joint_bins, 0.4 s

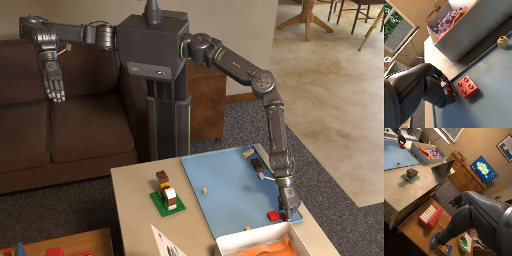R joints 115 75 -98 125 -84 64 -165, 440 -226 358, 0 0 -100, 79 61 0, 81, tips 13 -10 103, 18 89 104, 3 90 105, -11 90 102, -24 88 86. L joints 64 69 -106 55 78 -18 40, 494 632 22, 1 0 -100, -83 -56 -1, 13, tips 13 -23 103, 13 -62 105, 5 -37 55, -8 -34 49, -17 -32 45. Torso joints 770. Base. Camera 1500 553 1054, -80 -21 -57, -26 96 1

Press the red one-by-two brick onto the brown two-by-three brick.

128 130 128 129 128 128 128 255 128 128 128 128 128 128 128 128 128 128 128 128 128 128 128 160 153 118 175 97 110 144 0 128 128 128 128 128 128 128 128 128 128 128 128 128 128 128 129 128 128 128
